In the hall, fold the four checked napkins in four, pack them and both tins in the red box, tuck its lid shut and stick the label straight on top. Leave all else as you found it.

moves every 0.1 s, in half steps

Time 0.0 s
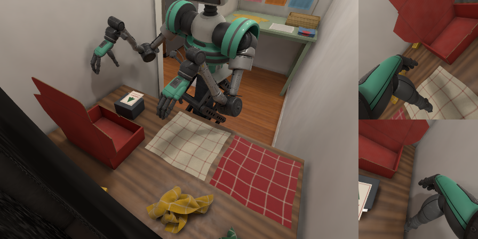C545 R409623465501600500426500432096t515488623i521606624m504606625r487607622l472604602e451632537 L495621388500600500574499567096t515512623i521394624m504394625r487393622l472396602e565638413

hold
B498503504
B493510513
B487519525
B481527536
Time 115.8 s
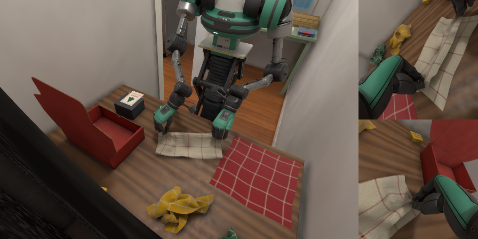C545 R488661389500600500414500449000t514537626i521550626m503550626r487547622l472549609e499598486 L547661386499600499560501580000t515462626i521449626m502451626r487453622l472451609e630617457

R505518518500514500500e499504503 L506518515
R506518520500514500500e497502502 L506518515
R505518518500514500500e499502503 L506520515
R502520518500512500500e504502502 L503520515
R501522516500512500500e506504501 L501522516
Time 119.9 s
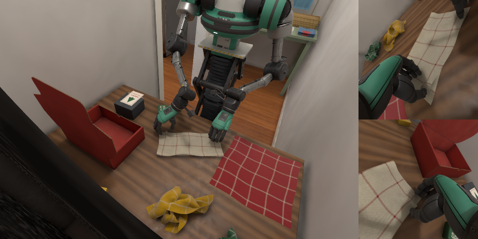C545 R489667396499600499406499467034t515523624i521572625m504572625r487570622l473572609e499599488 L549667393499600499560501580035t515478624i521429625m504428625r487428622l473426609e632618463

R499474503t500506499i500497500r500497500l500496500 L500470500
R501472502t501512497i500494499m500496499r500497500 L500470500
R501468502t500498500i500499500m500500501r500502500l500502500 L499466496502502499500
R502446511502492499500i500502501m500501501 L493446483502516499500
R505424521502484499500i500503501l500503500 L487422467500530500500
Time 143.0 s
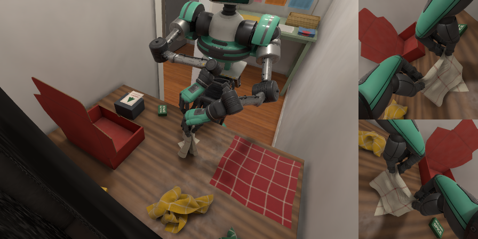C545 R514636396493600495418491444000t516538625i521553626m504551626r487547622l472549610e478598472 L516635371492600502596509473000t516463625i522448626m503447626r487453622l472451609e601617412

R476468514498472504500 L503468515502476506500
R476468514496472505500 L503468515502476506500
R476468511496474505500i500490497 L502468513501476504500
R484480509497484502500 L501480509
R493494505500494500500t500512496 L501492502501494502500
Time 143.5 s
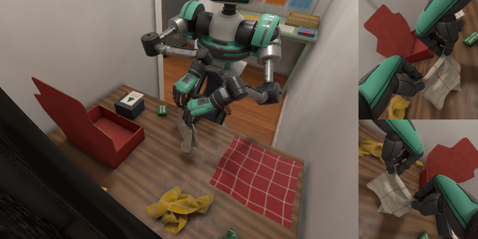C545 R509628398491599489432486428000t516537625i522552626m504551626r487547622l472549610e467595479 L516628375487599501599513492000t516462625i522448626m503447626r487453622l472451609e606620414

Rt500513496i498491497m501495498
hold
hold
hold
hold
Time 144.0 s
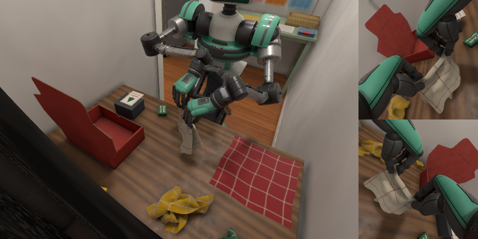C545 R509628398491599490433486427000t516537625i521552626m504551626r487547622l472549610e467595479 L516628375487599501599513492000t516462625i522448626m503447626r487453622l472451609e606620414

hold
hold
hold
hold
hold
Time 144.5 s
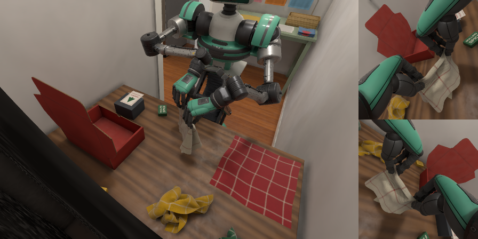C545 R509628398491599490433486427000t516537625i521552626m505551626r487547622l472549610e467595479 L516628375487599501599513492000t516462625i522448626m503447626r487453622l472451609e606620414

hold
hold
hold
hold
hold
R498522501502500499500 L502520499499502498500
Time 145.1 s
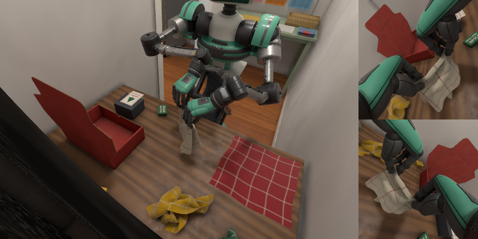C545 R509628398491599490433486427000t516537625i521552626m504551626r487547622l472549610e467595479 L516628375487599501599513492000t516462625i522448626m503447626r487453622l472451609e606620414

R498542501503502498500 L499540498499502496500
R498552501505502497500 L499552498500502493500
R500550500504502495500e502518503 L499550498498502494500
R501552502504502495500e502516503 L501552497498502494500
R501552502505502497500 L501552497498502494500
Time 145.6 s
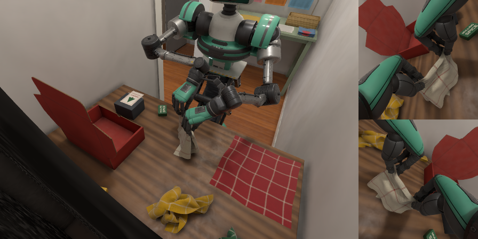C545 R509640398494600493431491428000t516537625i521552626m505551626r487547622l472549610e468599480 L516640375491600501599509490000t516462625i522448626m503447626r487453622l472451609e606623416

R501552502505502497500 L499550498498502494500
R501552502504502495500 L499550498498502494500
R499542503504502495500 L501540497499502496500
R498532501 L502530499499502496500
R498526501503500498500 L502524499499500496500
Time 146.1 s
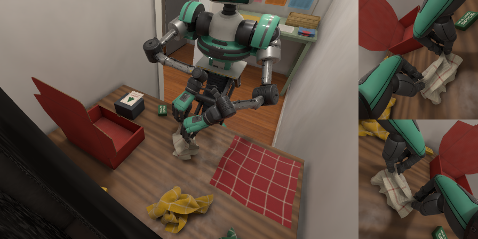C545 R509651398497600497430496429000t516537625i521552626m505551626r487547622l472549610e470604481 L516651375496600501599504488000t516462625i522448626m503447626r487453622l472451609e606625418

R499526503 L501524497
R499524503503500498500 L499524498499500496500
R498524501503500498500 L501524497
R498526501502500496500 L501524497498500497500
R499524503 L502524499498500497500
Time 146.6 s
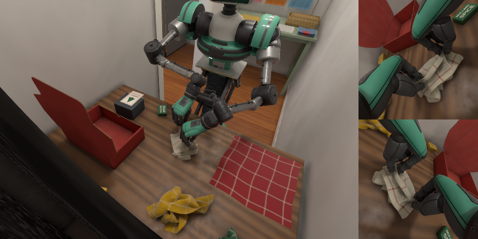C545 R509657398500600499430499429000t516537625i521552626m505551626r487547622l472549610e470607482 L516657375499600500599501489000t516462625i522448626m503447626r487453622l472451609e605626418

R499516503502500499500e498500501 L502514499
hold
R498502501
hold
hold
Lt500496498i499501499m500497500r499493501l498494501
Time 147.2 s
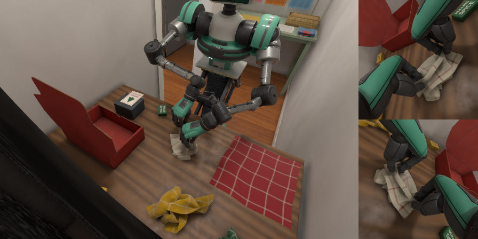C545 R509659398500600500430500429000t516537625i521552626m505551626r487547622l472549610e470607481 L516659375500600500599500488000t516462625i522447626m503447626r487452622l472450609e605627419

Lt499510500i499486501m500485500r499480502l498484502
Lt499520500i499477499m501480500r500471501l499475500
Lt499521500i499478498m501486499r500481500l501481499
Lt500512500i500487498m500490500r501493498
Lr501497498l502493499
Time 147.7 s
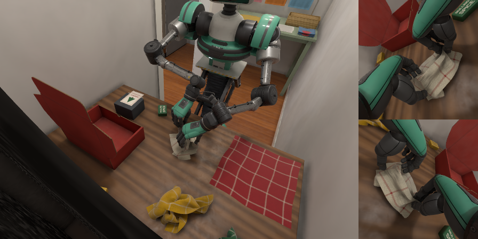C545 R509659398500600500430500429000t516537625i521551626m505551627r487547622l472549610e470607482 L516659375500600500599500488043t515483624i521424625m504425625r487426622l471425610e605626419

Lr501497499
hold
hold
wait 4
R498494501 L508476497
R497490502 L516452491
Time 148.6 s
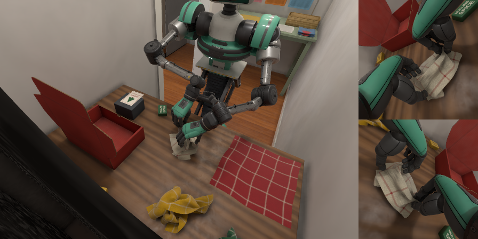C545 R509659398500600500430500429000t516537625i521551626m505551627r487547622l472549610e470607482 L517657375500600500599500488045t515483625i521423625m504424625r488423622l473421609e605626418

R495486503 L521438488
R495484503 L522440490501500502500
R491468504495494503500 L532452493502498511500
R486450505491488508500 L540466499503496522500
R482438505490488510500 L547472502502496528500
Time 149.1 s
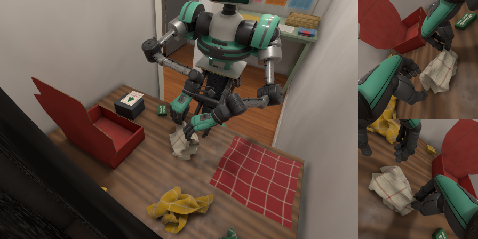C545 R506652399498600497433496426000t516537625i521551626m505551627r487547622l472549610e467604484 L524644372492600500599508490045t515483625i521423625m504424625r488423622l473421609e612625417

R482436505488488508500 L547472502502498528500
R481438504488486508500e471468518 L547472502502498528500e558518521
R481438504490486510500 L546472503502496528500
R481438504490486510500 L546474503504496527500
R482438505488488508500 L546474503505496528500
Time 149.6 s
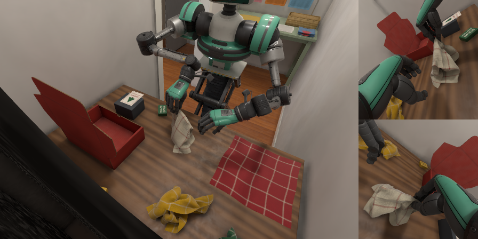C545 R501635400491598486443483420000t516537625i521551626m505551627r487547622l472549610e460597489 L535636373467594501594533493045t515483625i521423625m504424625r488423622l473421609e626630423

R482440505488488508500 L546474503503496529500
R481438504488488508500 L543476502502498528500
R485440503487488509500e482470520 L529482504503500522500
R488442501484490509500 L516490509502500518500
R490442500482492510500 L507494510501500516500
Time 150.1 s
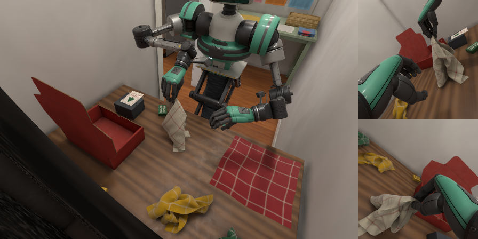C545 R497619400485595472453469417000t516537625i521551626m505551627r487547622l472549610e454590494 L543631374446584502584554496045t515483625i521423625m504424625r488423622l473421609e633635432

R488442501481494508500 L507494510500500514500
R491442501483492507500 L508494512500500514500
R488442501484492509500 L508494512501500516500
R491440501482492510500 L508494512501500516500
R490442500481492508500e489482520 L508494509500500514500
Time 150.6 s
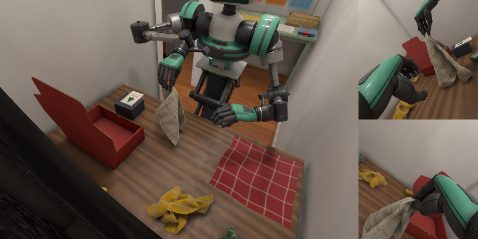C545 R494604399480588456462452421000t516537625i521551626m505551627r487547622l472549610e451587499 L545629377435576503576565497045t515483625i521423625m504424625r488423622l473421609e633640438

R490444500481492508500e489482522 L507494510501500516500
R488442501481492508500e490484521 L507494510501502516500
R489442502482492510500e490488521 L508494512501502516500
R491448501484494509500e491490518 L507496510500500514500
R493464500489496505500 L505494507
